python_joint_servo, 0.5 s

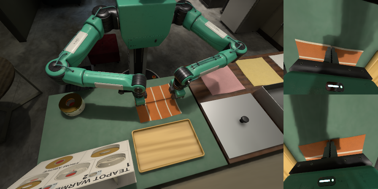R joints 80 38 -89 111 -99 88 -17, 522 -129 14, 0 0 -100, -100 -1 0, 2. L joints 79 34 -88 110 80 -89 -12, 518 100 14, 0 0 -100, 100 2 0, 2. Torso joints 534. Base. Camera 877 -215 711, -51 15 -85, 22 97 4
right.servo_j([1.404, 0.655, -1.558, 1.936, -1.729, 1.533, -0.295])
right.gripper.move(0.002)
left.servo_j([1.387, 0.587, -1.539, 1.920, 1.399, -1.555, -0.217])
left.gripper.move(0.002)
torso.move(0.534)
base.move(0.000, 0.000, 0.000)

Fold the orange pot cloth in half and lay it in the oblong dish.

right.servo_j([1.539, 0.651, -1.458, 1.940, -1.566, 1.668, -0.296])
right.gripper.move(0.000)
left.servo_j([1.524, 0.587, -1.442, 1.937, 1.555, -1.673, -0.204])
left.gripper.move(0.000)
torso.move(0.529)
